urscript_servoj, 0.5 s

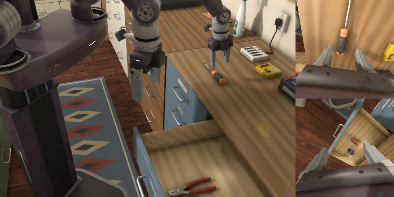R joints -24 16 32 92 0 40 24, 412 -30 437, 0 0 -100, 0 100 0, 94. L joints 41 71 12 55 -1 35 -84, 474 548 248, 9 9 -99, 69 71 12, 58. Torso joints 880. Camera 733 -622 892, -38 71 -59, 88 47 0
servoj([-0.4227, 0.2735, 0.5622, 1.6082, -0.0007, 0.6982, 0.4231]) # right
rq_move(0) # right
servoj([0.7107, 1.2351, 0.2088, 0.9686, -0.0211, 0.6030, -1.4687]) # left
rq_move(98) # left
set_torso([0.880])

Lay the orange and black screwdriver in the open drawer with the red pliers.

servoj([0.6816, 1.3601, 0.1978, 0.8800, -0.0253, 0.5810, -1.4495]) # left
